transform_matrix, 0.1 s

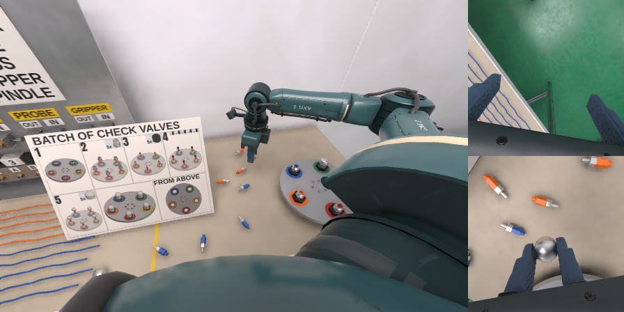R 416 -339 108, 0 0 -100, 56 -83 0, 27. L 237 424 265, 0 0 -100, -42 91 0, 110. Base. Head -34 45. Camera 97 -46 531, 59 -40 -70, -56 -83 0
right matrix: 0.829 0.559 0.001 0.416 0.559 -0.829 -0.004 -0.339 -0.001 0.004 -1.000 0.108; gripper: 0.027
left matrix: -0.906 -0.422 0.000 0.237 -0.422 0.906 -0.002 0.424 0.001 -0.002 -1.000 0.265; gripper: 0.110
base: 0.000 0.000 0.000
head: -0.599 0.780

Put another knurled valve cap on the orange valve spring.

right matrix: 0.737 0.675 0.002 0.401 0.675 -0.737 -0.004 -0.340 -0.001 0.004 -1.000 0.110; gripper: 0.022
